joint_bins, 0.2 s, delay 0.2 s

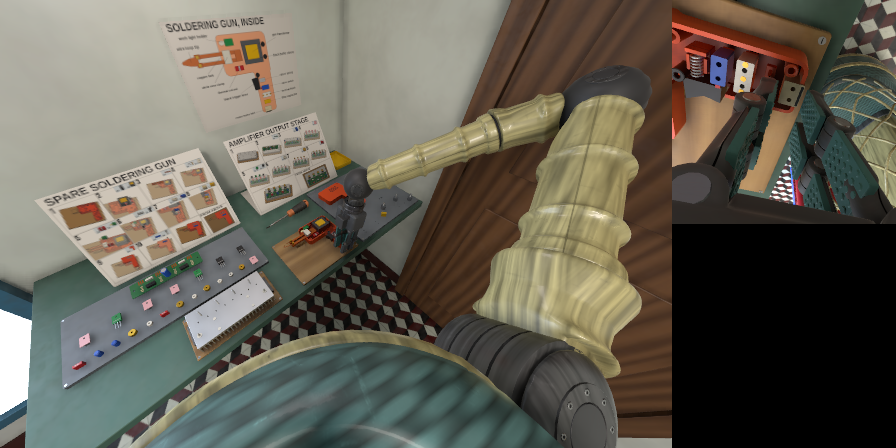R joints 129 60 32 129 -78 -53 -51, 536 -272 847, -6 21 -98, -97 -25 0, 23. Torso joints 605. Base. Head -27 47. Camera 122 -36 1454, 61 -30 -73, -45 -89 0

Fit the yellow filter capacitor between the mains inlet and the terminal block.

131 128 129 129 131 125 127 49 128 128 128 128 128 128
